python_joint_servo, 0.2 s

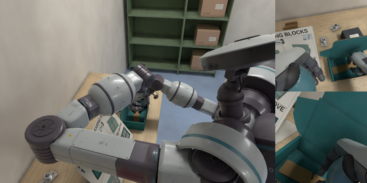R joints 33 34 -12 110 48 -75 -9, 657 -241 49, -1 6 -100, 84 54 2, 4, tips 21 40 153, 24 76 155, 9 54 93. L joints 109 28 -89 126 74 -86 146, 516 -114 276, -19 -54 -82, -68 -52 51, 28, tips 21 -34 153, 29 -83 154, 5 -82 155. Torso joints 501. Base. Camera 8 563 1018, 49 -62 -61, -79 -62 -1
right.servo_j([0.581, 0.595, -0.212, 1.914, 0.839, -1.301, -0.153])
right.gripper.move(0.004)
right.move_thumb(0.021, 0.040, 0.153)
right.move_index(0.024, 0.076, 0.155)
right.move_middle(0.009, 0.054, 0.093)
left.servo_j([1.904, 0.481, -1.550, 2.194, 1.292, -1.509, 2.552])
left.gripper.move(0.028)
left.move_thumb(0.021, -0.034, 0.153)
left.move_index(0.029, -0.083, 0.154)
left.move_middle(0.005, -0.082, 0.155)
torso.move(0.501)
base.move(0.000, 0.000, 0.000)

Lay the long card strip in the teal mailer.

right.servo_j([0.599, 0.589, -0.207, 1.869, 0.901, -1.320, -0.165])
right.gripper.move(0.017)
right.move_thumb(0.021, 0.031, 0.153)
right.move_index(0.023, 0.084, 0.155)
left.move_thumb(0.021, -0.034, 0.154)
left.move_index(0.030, -0.083, 0.155)
